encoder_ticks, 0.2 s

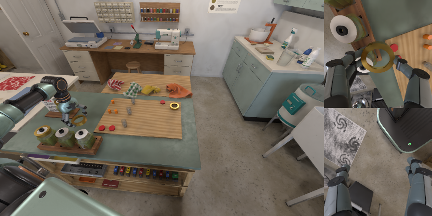R joints -40 8 86 6 -56 -50, 50 -300 640, -18 -4 -98, 61 78 -14, 126, tips 0 -75 146, 12 74 147, -12 74 147. L joints 0 77 77 78 -87 161, 400 649 1041, 0 0 -100, 99 -11 0, 65, tips 0 42 145, 12 -41 147, -12 -40 147. Torso joints 822. Base. Camera 126 32 1588, 67 26 -69, 37 -93 0
1587,2142,3030,2112,1410,1476,126,0,-75,146,12,74,147,-12,74,147,2046,2925,2924,2931,1060,3879,65,0,42,145,12,-41,147,-12,-40,147,822,0,0,2048

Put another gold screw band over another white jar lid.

1588,2142,3030,2112,1409,1476,126,0,-75,146,12,74,147,-12,74,147,2052,2920,2923,2923,1054,3878,50,0,10,138,12,-13,141,-12,-12,141,822,-10,-3,2094
